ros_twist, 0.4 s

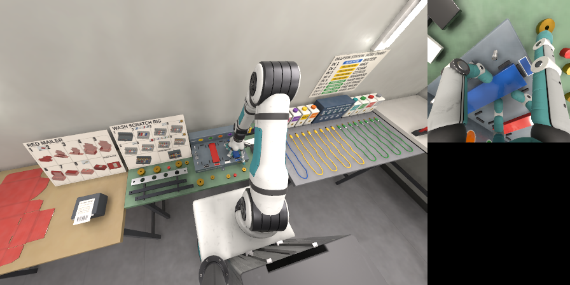R 471 -94 49, 2 3 -100, 1 100 3, 47, tips 0 -31 132, 97 -31 142, 18 26 133, -19 26 133, -110 -37 131. Base. Head -14 54. Camera 13 168 872, 56 -14 -81, -25 -97 0

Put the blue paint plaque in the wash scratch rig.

twist: {linear: {x: 0.001, y: -0.004, z: 0.003}, angular: {x: 0.00, y: 0.00, z: -0.02}}
gripper: {position: 0.032}
thumb: {thumb_x: 0.000, thumb_y: 0.000, thumb_z: 0.000}
index: {index_x: 0.000, index_y: 0.000, index_z: 0.000}
middle: {middle_x: 0.000, middle_y: 0.000, middle_z: 0.000}
ring: {ring_x: 0.000, ring_y: 0.000, ring_z: 0.000}
little: {little_x: 0.000, little_y: 0.000, little_z: 0.000}
cmd_vel: {linear: {x: 0.000, y: 0.000}, angular: {z: 0.000}}
head: {pan: 0.00, tilt: 0.00}
